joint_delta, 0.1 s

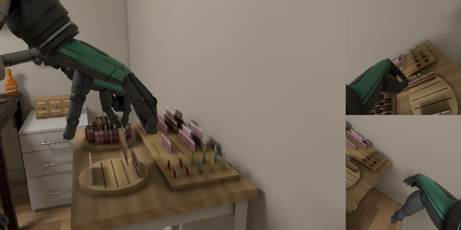R joints 67 64 -19 133 72 -107 49, 432 -244 214, 0 0 -100, 100 0 0, 96, tips 15 -12 123, 21 106 124, 4 106 125, -13 107 122, -28 104 102. L joints 112 33 -89 123 57 -96 92, 482 33 132, 11 4 -99, -99 -10 -11, 0, tips 15 -40 124, 17 -52 125, 7 -45 64, -10 -42 57, -22 -41 52. Torso joints 180. Base. Camera 399 -671 355, 29 92 -28, 95 -30 -1

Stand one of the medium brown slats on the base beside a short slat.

L478497480507469505521500t501493498i501507498m500500500r500501501l500500500 B500500500
